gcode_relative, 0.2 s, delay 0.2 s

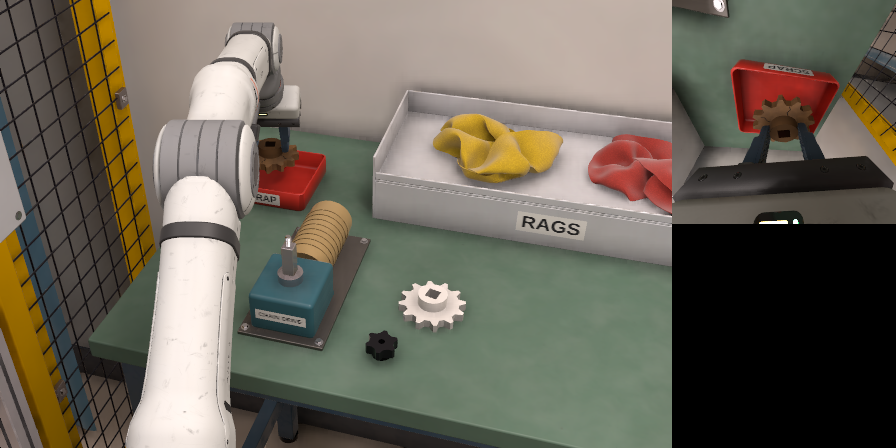R 784 317 934, 36 16 -92, -40 92 0, 39. Camera -199 -291 1612, 72 36 -59, 44 -90 -2

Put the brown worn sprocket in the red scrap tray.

G91 G1 X-0.6 Y0.3 Z-17.3 A0.0 B0.0 C0.0 S27.7
